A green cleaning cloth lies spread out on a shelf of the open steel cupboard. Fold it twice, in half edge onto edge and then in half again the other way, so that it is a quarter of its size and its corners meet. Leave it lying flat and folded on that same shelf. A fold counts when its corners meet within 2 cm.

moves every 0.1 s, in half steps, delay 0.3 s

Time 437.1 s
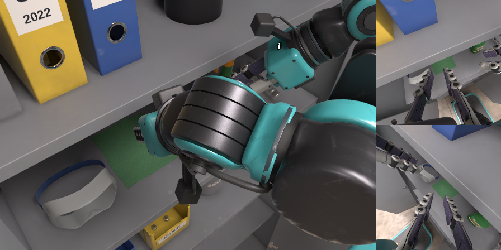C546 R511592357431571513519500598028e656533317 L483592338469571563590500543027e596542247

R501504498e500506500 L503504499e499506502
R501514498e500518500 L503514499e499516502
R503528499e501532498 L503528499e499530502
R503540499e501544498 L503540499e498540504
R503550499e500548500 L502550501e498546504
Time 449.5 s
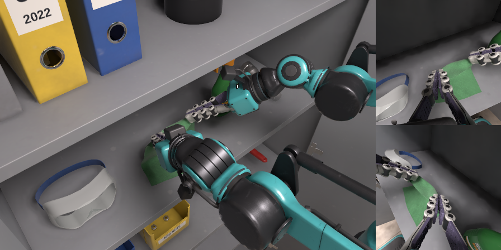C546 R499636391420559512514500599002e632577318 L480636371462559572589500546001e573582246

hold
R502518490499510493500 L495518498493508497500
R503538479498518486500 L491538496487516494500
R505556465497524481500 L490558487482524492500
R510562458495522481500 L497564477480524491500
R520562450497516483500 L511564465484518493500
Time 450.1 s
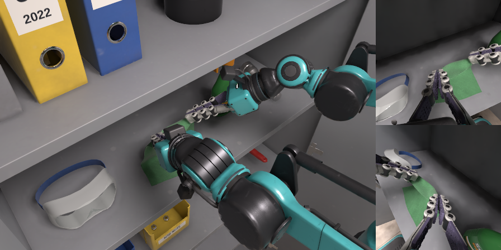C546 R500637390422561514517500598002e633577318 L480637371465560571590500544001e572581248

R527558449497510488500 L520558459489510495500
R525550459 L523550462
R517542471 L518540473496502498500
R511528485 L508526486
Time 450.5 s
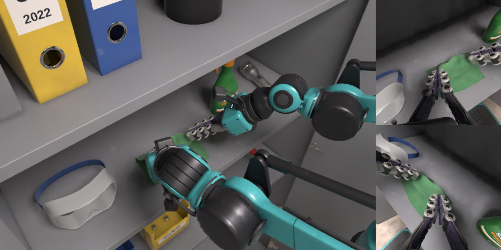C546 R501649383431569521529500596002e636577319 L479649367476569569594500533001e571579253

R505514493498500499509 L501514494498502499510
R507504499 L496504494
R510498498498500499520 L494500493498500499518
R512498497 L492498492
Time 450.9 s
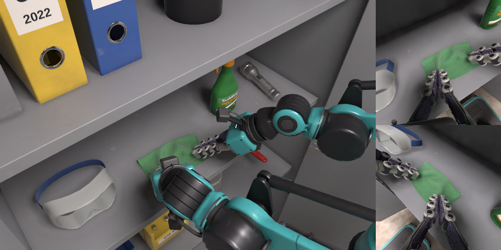C546 R504656378432570522530500595002e636577320 L482656363478570568595500532001e572580253

R512498497501500498513 L491498491499500502511
R512498499 L490498493
R509498500 L492498494
R507498499 L495496496
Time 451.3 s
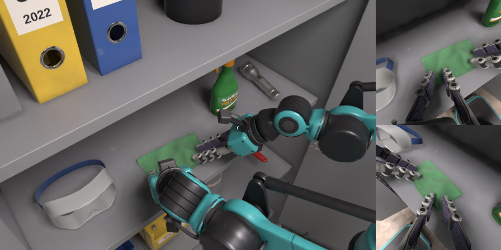C546 R505656378432571521530501595025e637578319 L480656362478571567595499531025e571579254

R503494499500502500500 L500492496
R500476496500506500500 L501472492500502500500
R494458493500512500512 L501448483500504500500
R487450485500522500500 L500432470500510500500
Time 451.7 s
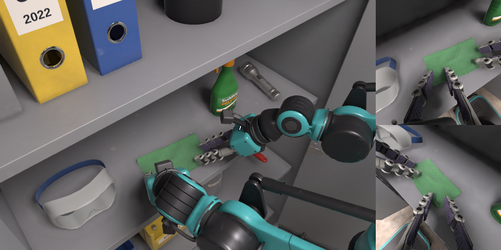C546 R506656378433571522530500595032e638578318 L479656361478571567595500531031e571579255

R480454480500532500500 L500428456500514500500
R475464478500538500500 L498434451500516500500
R473472477500540500500 L497442448500518500500
R473478477501542503500 L498448449502518501500
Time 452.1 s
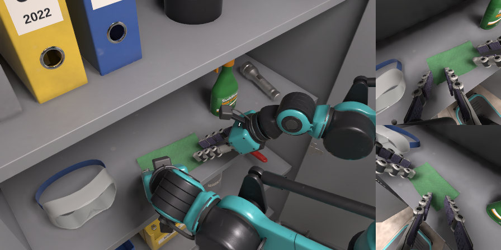C546 R505650377435571527539500592043e641578320 L479648358481571568596500528032e576581254

R475484478501542503500 L498452449502520501500
R475486478501542503500 L499454447502518501500
R475488478500542500500 L497458448500518500500
R474490480500540500500 L498462449500518500500
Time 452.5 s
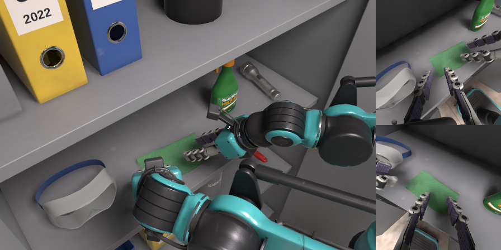C546 R500646373444571542560500580044e636577325 L478638349488571570599500517032e581582257

R476492481500538500500 L499464454500518500500
R479494482499532502500 L499470458500514500500
R485494485499526502500 L501474468500512500500
R493496490500516500500 L503484479
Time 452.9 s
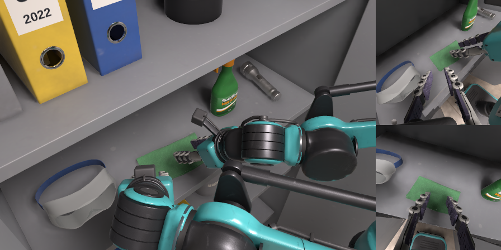C546 R495644370456571555578499563044e625575328 L477631340496570571600500506032e582581262

R497496497500508500500 L502490490
hold
hold
hold
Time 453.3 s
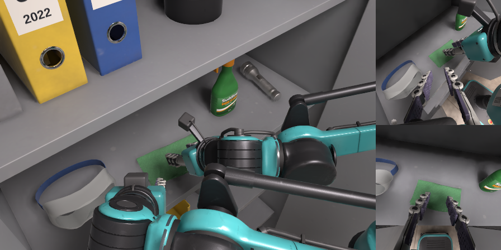C546 R492644367464571561586500551044e619575328 L477628335500570571600500500032e581581264

R500502504510500507500
R498506510523500512500
R494508513531500518500
R493510516535500520500
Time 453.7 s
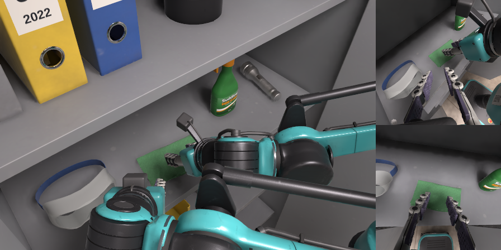C546 R492644368464570562586500550044e619575328 L477628335500570571600500500032e581581264

R493512516536500522500
R493514516538500523500
R493516516538500523500
R494518515539500521500
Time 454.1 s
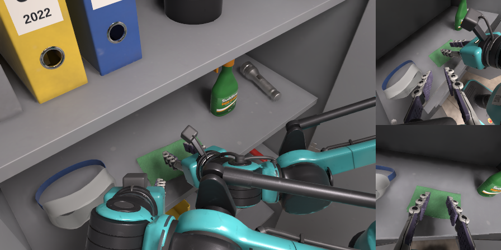C546 R490646370457551574586500550044e615575328 L477628335500570571600500500032e581581264

R494524515537500521500
R495530511535500520500
R497536507529500517500
R500538504522500514500
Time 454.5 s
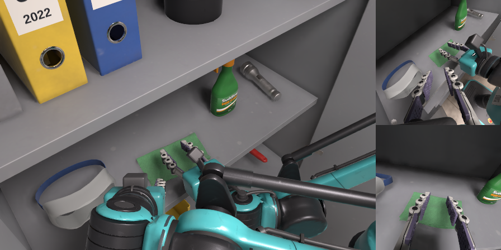C546 R489650373452527583586500550044e604577327 L477628335500571571600500500032e581581264

R503532503
R504524502505500504500
R504512502
R502506501500500500489
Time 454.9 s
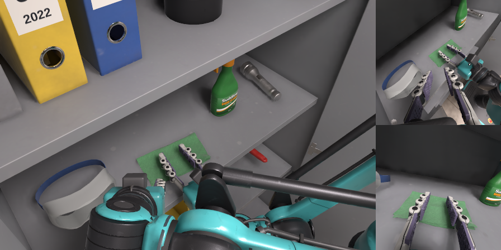C546 R488657374450509586586500551044e588581325 L476628335500571571600500500032e581581264

R501500503
R500500504498500499490
R500500504498500499490
R500502504498500499490
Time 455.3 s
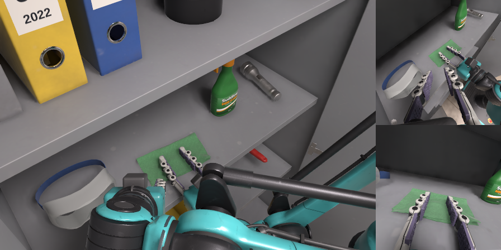C546 R488658374449508586586500551034e585582325 L477628334500570571600500500032e581581264

R500502504498502499490
R500502504498502499490
R500502504498500499490
R500502504498500499493
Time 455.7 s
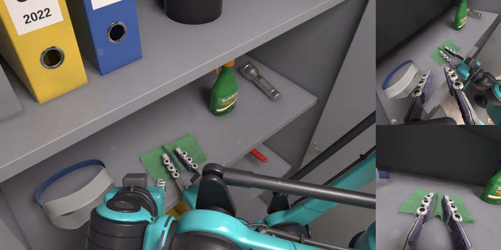C546 R487658375449508586586500551023e585582325 L477628335500570571600500500032e581581264

R500502504498500499493
hold
hold
R501480503496500498500
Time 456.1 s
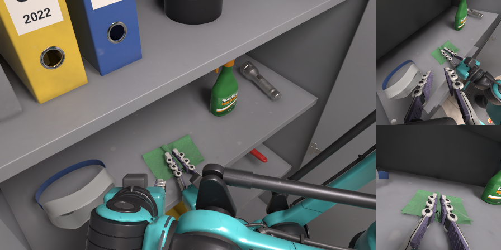C546 R487658375450507586586500551008e584582326 L477628335500570571600500500032e581581264

R501456503496498500500
R499430497494496504500
R499418488494492508500
R494418478492486514500
R490426474490480517500
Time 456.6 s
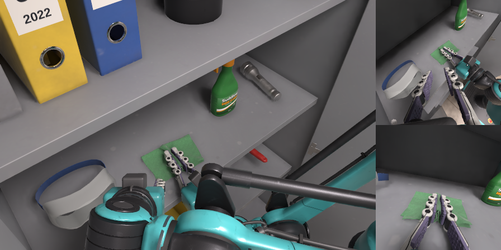C546 R486655376449509586586500551008e591580326 L476628335500570571600500500032e581581264

R488444473490480517500
R491462476491482516500
R495478482493488510500
R498488490497492507500
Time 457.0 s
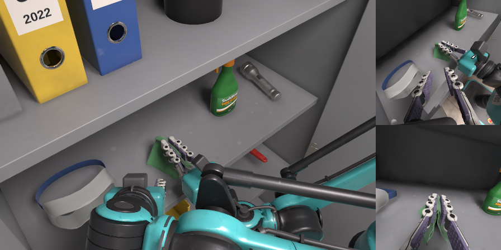C546 R485642372442510581581510557008e605576327 L477628335500570571600500500032e581581264

hold
hold
hold
hold
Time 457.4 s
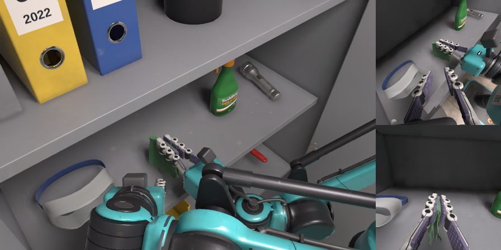C546 R483638370436509576576517562008e609576327 L477628335500570571600500500032e581581264

hold
R504496500
hold
hold
